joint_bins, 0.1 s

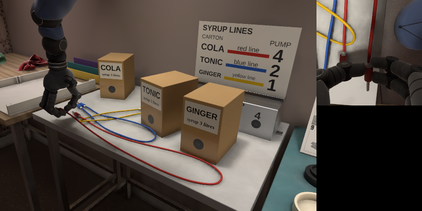R joints 119 -6 -113 118 -48 9 14, 476 251 897, 0 12 -99, -94 -35 -4, 6, tips 0 -17 158, 15 10 160, -15 15 160. Torso joints 630. Base. Camera 312 -643 1295, 51 76 -40, 84 -55 2

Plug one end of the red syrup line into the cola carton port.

128 128 128 128 128 128 128 0 128 128 128 128 128 128 128 128 128 128 128 128 128
